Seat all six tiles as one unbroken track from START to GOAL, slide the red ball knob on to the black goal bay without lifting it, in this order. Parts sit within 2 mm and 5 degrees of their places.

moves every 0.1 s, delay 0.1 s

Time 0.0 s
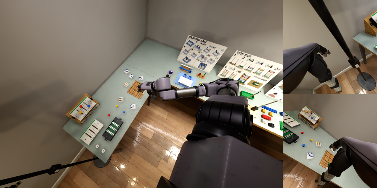C562 R506668337500600500414500550096t515488623i526605624m505606625r484606622l460602603e609611315 L353668193500600500586500450096t515512623i526395624m505394625r484394622l460398603e449639157

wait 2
Rr501490501l500498501
Rr504458494l505476507
Rr505436467l511447495
Rr504448447l512439467
Rr501476456l508460453
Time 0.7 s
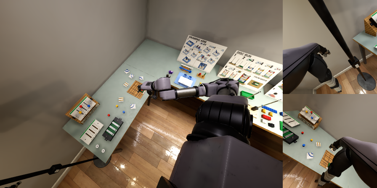C562 R506668337500600500414500550096t515488623i526605624m505606625r488564615l466576610e609611315 L353668194500600500586500450096t515512623i526395624m505394625r484394622l460398603e449639157

Rr500496478l502488465
Rr500499493l499501484
Rr500500495l500501494
Rl500500496 B500497505
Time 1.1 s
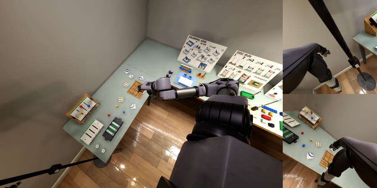C562 R506668337500600500414500550096t515488623i526605624m505606625r489539570l473537564e609611315 L353668194500600500586500450096t515512623i526395624m505394625r484394622l460398603e449639157

B499489516
B499477532
B499466548
B499457561
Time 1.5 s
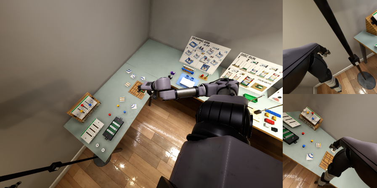C562 R508669340500600500414500550096t515488623i526605624m505606625r489540567l473537560e610613319 L355669196500600500586500450096t515512623i526395624m505394625r484394622l460398603e450640160

B499452568
B499449571
B499449572
B499452568
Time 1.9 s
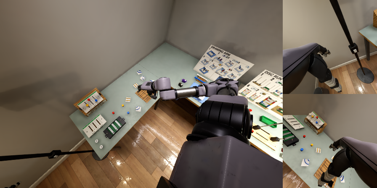C562 R501664340500600500412500548096t515488623i526605624m505606625r489540567l473537560e603608326 L352664192500600500588500452096t515512623i526395624m505394625r484394622l460398603e452635158

B499459559
B499465550
B499476535
B499488518
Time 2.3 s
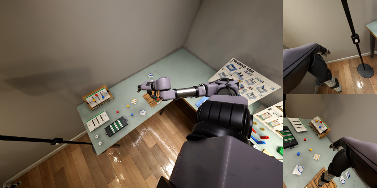C562 R505664344500600500413500550096t515488623i526605624m505606625r489540567l473537560e608607324 L353664199500600500587500450096t515512623i526395624m505394625r484394622l460398603e450635163

hold
hold
hold
hold
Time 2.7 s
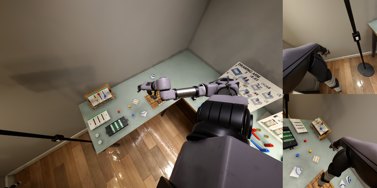C562 R506670340500600500415500552096t515488623i526605624m505606625r489540567l473537560e608613316 L350670201500600500585500448096t515512623i526395624m505394625r484394622l460398603e444641162

hold
R500501500 L500501500
R500506500e500506500 L500505500e500506500
R500513500e500513501 L500514500e500514500
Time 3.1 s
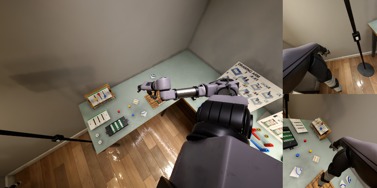C562 R506670341500600500415500552096t515488623i526605624m505606625r489540567l473537560e608613316 L350670201500600500585500448096t515512623i526395624m505394625r484394622l460398603e444641162

R500521500e499525497 L500522500e501520500
R500526500e498535489 L500526500e501522500
R500527499e499534490 L500525499e501522500
R500522500e499524498 L500522500e500521500
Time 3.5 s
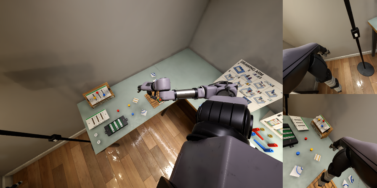C562 R503671340500600500415500552096t515488623i526605624m505606625r489540567l473537560e605614314 L348671199500600500585500448096t515512623i526395624m505394625r484394622l460398603e443639161

R500519501e500519502 L500520500e500521500
R500514501e501508511 L500515500e499520499
R500508499e501499513
L500501501
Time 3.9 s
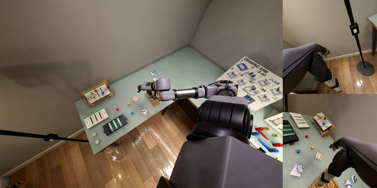C562 R507669340500600500414500550096t515488623i526605624m505606625r489540567l473537560e610613316 L354669196500600500586500450096t515512623i526395624m505394625r484394622l460398603e450638160

hold
R500500500 L500501500
hold
R500501502500501500500t500502501i500499501m500498500
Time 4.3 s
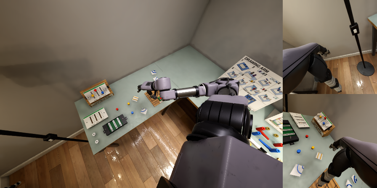C562 R507667339500600500415500552096t515488623i526605624m505606625r489540567l473537560e609610315 L351667199500600500585500448096t515512623i526395624m505394625r484394622l460398603e445638160

R497507504500507500500t500505501i500495501m500495500
R492514506500513500500t500508501i499492501m500492500
R487521505500519500500t500510501i499491500m500490500
R486525509500524500500t500510500i499494499m500489500
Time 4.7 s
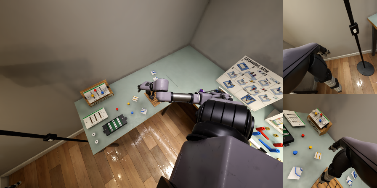C562 R504672341500600500425500566086t515496624i525595627m505598625r489540567l473537560e600633298 L351667199500600500585500448096t515512623i526395624m505394625r484394622l460398603e445638160

R486528510500526500500t500511500m500489500
R485529510501527499500t500511500i500496499m500489500
R484528509501527499500t500511500i499493499m500489500
R483528509501527499500t500511500i499491500m500489500
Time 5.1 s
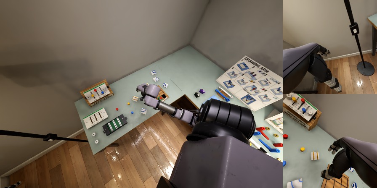C562 R499682345500600499450500587066t515507624i524590626m505586625r489540567l473537560e582648282 L351667199500600500585500448096t515512623i526395624m505394625r484394622l460398603e445638160

R483528510501527499500t500511500i499490500m500488500
R483528510501527499500t500510500i499489500m500488500
R484527511501527500500t500509500i499489500m500489500
R485528512501527500500t500509500i499489500m500489500
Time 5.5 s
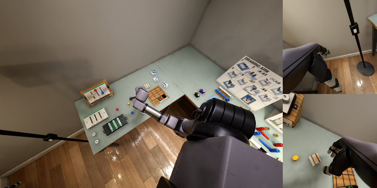C562 R491695350500600499492501600036t515521624i523575625m505570625r489540567l473537560e556654273 L351667199500600500585500448096t515512623i526395624m505394625r484394622l460398603e445638160

R485528512501527500500t500510500i499489500m500490500
R485527510501526500500t500510500i499489500m500495500
R488521508500521499500t500504500i499494500m500496500
R491515507500515499500t500504500i499494500
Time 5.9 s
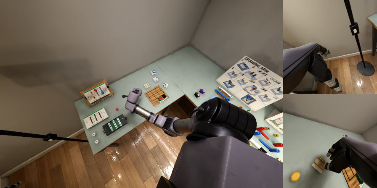C562 R486705354500600500524500597016t515531625i522564626m505561625r489540567l473537560e544653275 L351667199500600500585500448096t515512623i526395624m505394625r484394622l460398603e445638160

R495508504500508500500t500502499i500498499m500497499r500500499
R499503501t501509497i500495498m500495498r500500498l500501498
Rt499500500i500499500m500499500r500500499l500501500
Rt500504500i500497500m500499500l500500499
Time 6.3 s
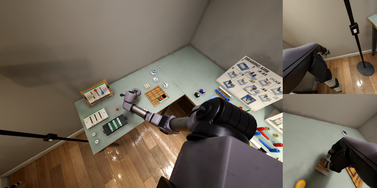C562 R484708355500600500534500594006t516537623i521559624m505557624r489540565l473538558e537652278 L351667199500600500585500448096t515512623i526395624m505394625r484394622l460398603e445638160

R500501500t500506498i500496499m500497499r500501498l500500498
R502505501501500500500t500499500i500501500m500502500r500500501l500499501
R504509503t500496501
R504512503l500500502
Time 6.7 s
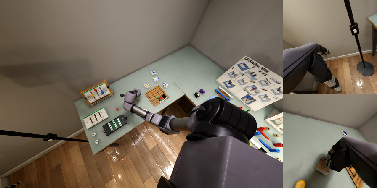C562 R485710356500600500534500594007t515537623i521559625m505558625r489540565l473537559e538652278 L351667199500600500585500448096t515512623i526395624m505394625r484394622l460398603e445638160

R501512502
R500511501
R500510500t500502500i500499500m500499500
Rt500505500i500496500m500496500
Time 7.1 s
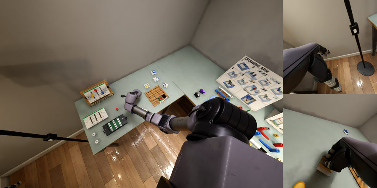C562 R485714356500600500534500594010t515534624i522560625m505560625r489540566l473538560e537652279 L351667199500600500585500448096t515512623i526395624m505394625r484394622l460398603e445638160

R500502500
Rt500505500i500496500m500496500
Rt500505500i500496500m500496500
Ri500495500m500501500
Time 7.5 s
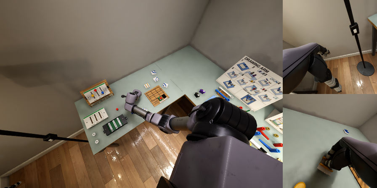C562 R485715356500600500534500594002t515539625i521556625m505556625r489540566l473538560e537652279 L351667199500600500585500448096t515512623i526395624m505394625r484394622l460398603e445638160

Rt500503498i500499499m500499499
Rt501507497i500498498m500497498r500500498l500500498
Rt501508497i500497498r500500497
R500501499l500500497
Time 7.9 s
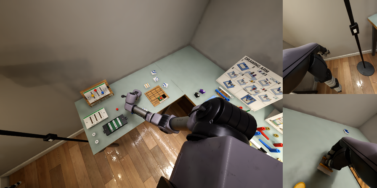C562 R485715356500600500534500594000t515540624i521555625m505555625r489540564l473538558e537652279 L351667199500600500585500448096t515512623i526395624m505394625r484394622l460398603e445638160

R500499499r500500497
R501494500t501506498i500496499r500500497l500500498
R503488501500501500500m500496499l500500498
R515480504500504500500r500500497l500500498
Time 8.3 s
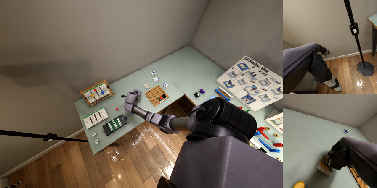C562 R486713356500600500534500594000t515541624i521555625m505555625r489540561l473538556e538652279 L351667199500600500585500448096t515512623i526395624m505394625r484394622l460398603e445638160

R530477507501507500500
R547480511501511499500t501507498r500501497l500501498
R557487514502513499500
R560493514502514500500
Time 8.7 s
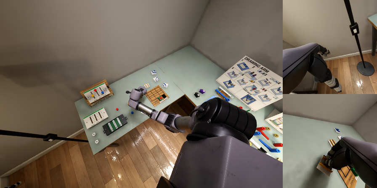C562 R500705359500600502545498589000t515540624i521555625m505554625r488541558l473538554e547653280 L351667199500600500585500448096t515512623i526395624m505394625r484394622l460398603e445638160

R562497514502514500500r500501498l500501498
R562500514501514499500
R560502515501514499500
R558503515502514500500
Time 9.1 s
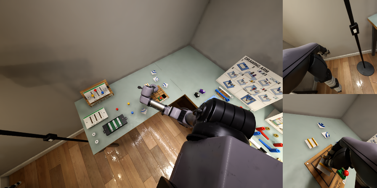C562 R526704365501600504562496578000t515540624i521555625m505554625r488542556l472539552e567650287 L351667199500600500585500448096t515512623i526395624m505394625r484394622l460398603e445638160

R555504513502514500500
R546507511501511500500
R534508508501508500500
R519506504
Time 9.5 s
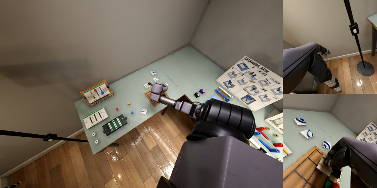C562 R548707371501600507576495565000t515540624i521555625m505554625r488542556l472539551e586642294 L351667199500600500585500448096t515512623i526395624m505394625r484394622l460398603e445638160

R506502501500502500500
R500500500
hold
R500501500
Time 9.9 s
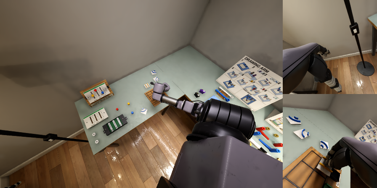C562 R550708371501600507577495564000t515540624i521555625m505554625r488542556l472539551e587642295 L351667199500600500585500448096t515512623i526395624m505394625r484394622l460398603e445638160

R501507500500503499500
R502512499499506500500
R501512499499505500500
R502509499
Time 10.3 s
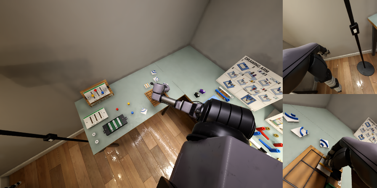C562 R551711371502600506580495559000t515540624i521555625m505554625r488542556l472539551e585643295 L351667199500600500585500448096t515512623i526395624m505394625r484394622l460398603e445638160

R500506497
R499503494
R500503497496500501500
R501504501493500501500t500505498m500497498r500501500l500501499
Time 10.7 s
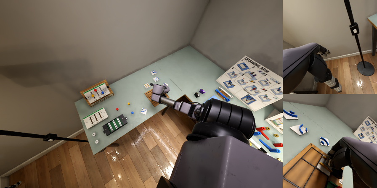C562 R551713370502600505581495559000t516541624i521556625m505555625r488542556l472539551e583644293 L351667199500600500585500448096t515512623i526395624m505394625r484394622l460398603e445638160

R502503502494500501500t500501499i500498499m500499499l500501500
R501500501t500499500i500500499r500499500l500499500
Ri500501500m500501500r500499500l500499501
Rt500499500i500502500
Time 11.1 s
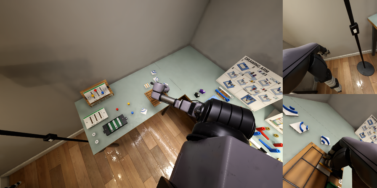C562 R551714370501600499581500559001t516539624i521556625m505555625r488542556l472539551e583643296 L351667199500600500585500448096t515512623i526395624m505394625r484394622l460398603e445638160

Rm500502500
Rt500497500i500503500m500503500
Rt500496500m500504500
R500499500t500496500
R500491500t499497500
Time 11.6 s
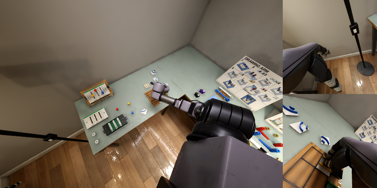C562 R551714370501600499581500559007t516536624i521559625m505559625r488541556l472539552e583643296 L351667199500600500585500448096t515512623i526395624m505394625r484394622l460398603e445638160

R501482502500501500500r500499503l500499502
R507478512500504500500r500499505l500499504
R514479525500508500500r500499508l500499505
R520490539501512500500r500499506l500499505
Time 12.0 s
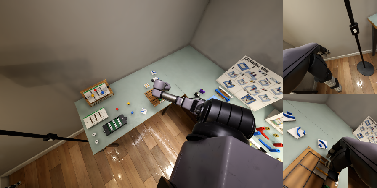C562 R554706375500600499584500554010t515534624i522559625m505560625r489540561l473538555e587638302 L351667199500600500585500448096t515512623i526395624m505394625r484394622l460398603e445638160

R523502546501515500500r500500505
R519509539500513500500l500500502
R514510529500509500500l500500501
R508507515501505500500l500500501
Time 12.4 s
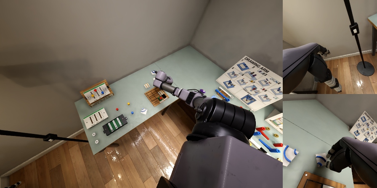C562 R562708391500600499592500539010t515534624i522559625m505560625r489540566l473538559e578636312 L351667199500600500585500448096t515512623i526395624m505394625r484394622l460398603e445638160

hold
hold
hold
R499508501
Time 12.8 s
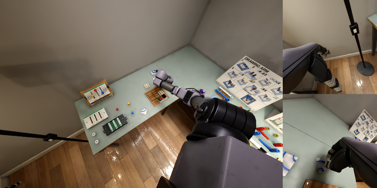C562 R563708392500600500593500537010t515534624i522559625m505560625r489540566l473538559e577636313 L351667199500600500585500448096t515512623i526395624m505394625r484394622l460398603e445638160

R499516501
R499518500
R500514500t500501500i500499500m500499500
Rt500504500i500496500m500496500
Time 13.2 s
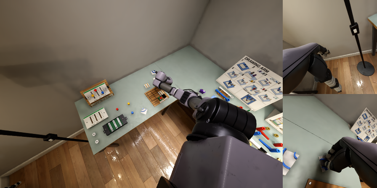C562 R563714393500600500593500537010t515534624i522559625m505560625r489540566l473538559e572637313 L351667199500600500585500448096t515512623i526395624m505394625r484394622l460398603e445638160

hold
R500501500t501504500i500496500m500496500
Rt500504500i500496500m500496500
Rt500504500i500496500m500496500
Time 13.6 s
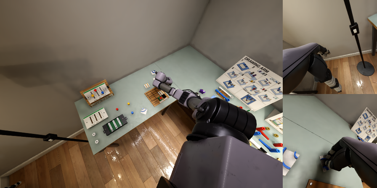C562 R562715393500600500593500537003t515538624i521555625m505556625r489540566l473538559e571638312 L351667199500600500585500448096t515512623i526395624m505394625r484394622l460398603e445638160

Rt500504500i500500499m500501500
R500501499t501501499i500499499m500499499
R500500499t501505498i500497499m500497499r500500499l500500499
R500495499t501507497i499494499m500494498r500500497l500500497
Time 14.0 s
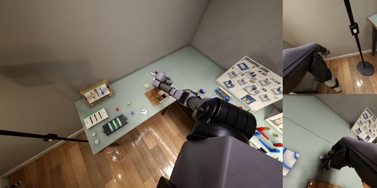C562 R562715393500600500593500537000t515540624i521555625m505555625r489540566l473538559e571638312 L351667199500600500585500448096t515512623i526395624m505394625r484394622l460398603e445638160

R499488499500499500500m500495498
R495480497500492500500m500497498r500500497
R489476493501484499500t501508498r500500497l500500498
R483480489501476499500m500498499l500500498
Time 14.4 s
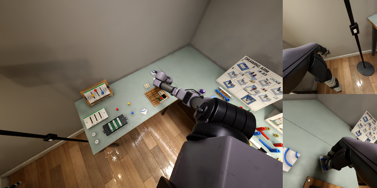C562 R560708391501600501588499547000t515540624i521553626m505553625r489540562l473538556e579636311 L351667199500600500585500448096t515512623i526395624m505394625r484394622l460398603e445638160

R478487486501470499500r500500497l500500498
R476495486502467499500r500501497l500501498
R475501485502467499500
R476506485502467499500r500501498l500501498
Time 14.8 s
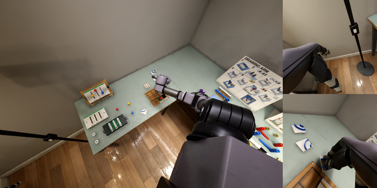C562 R551704386502600504559496581000t515540624i521554626m505553625r488541558l473538554e589636304 L351667199500600500585500448096t515512623i526395624m505394625r484394622l460398603e445638160

R477509485502468499500
R482509488501474499500r500501498l500501498
R486507491501481500500
R492504496501490500500
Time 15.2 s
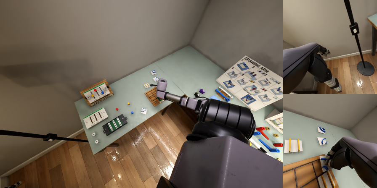C562 R543707381502600506527493596000t515540624i521554626m505553625r488542556l472539552e592637299 L351667199500600500585500448096t515512623i526395624m505394625r484394622l460398603e445638160

R498502498500496500500
hold
hold
R500501499504497503500
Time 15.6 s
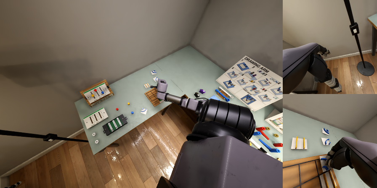C562 R542708380502600507520493598000t515540624i521554626m505553625r488542556l472539551e593638297 L351667199500600500585500448096t515512623i526395624m505394625r484394622l460398603e445638160

R499503498507493505500
R500508497
R500510498
R499510500
